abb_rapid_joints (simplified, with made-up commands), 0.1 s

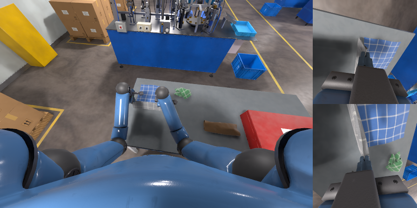R joints -26 15 106 -10 -106 -60, 522 -41 942, 28 -4 -96, 95 -13 28, 2. L joints -4 13 108 2 -104 87, 554 179 943, 28 -5 -96, 95 -12 29, 2. Torso joints 705. Base. Head 0 58. Camera 100 0 1616, 53 0 -85, 0 -100 0
T_ROB_R: MoveAbsJ [-25.9,14.8,105.6,-9.7,-106.4,-60.1], v10, fine, tool0;
T_ROB_R: g_MoveTo 2.3;
T_ROB_L: MoveAbsJ [-3.6,13.3,107.8,1.6,-104.5,86.8], v10, fine, tool0;
T_ROB_L: g_MoveTo 2.2;
Set_torso [705.1];
Set_base [0.0,0.0,0.0];
Set_head [-0.1,58.0];

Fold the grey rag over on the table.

T_ROB_R: MoveAbsJ [-27.4,11.9,107.4,-11.3,-103.6,-59.1], v150, fine, tool0;
T_ROB_R: g_MoveTo 0.0;
T_ROB_L: MoveAbsJ [-3.8,9.8,110.2,1.2,-101.0,86.6], v150, fine, tool0;
T_ROB_L: g_MoveTo 1.4;
Set_base [0.0,-0.1,0.0];
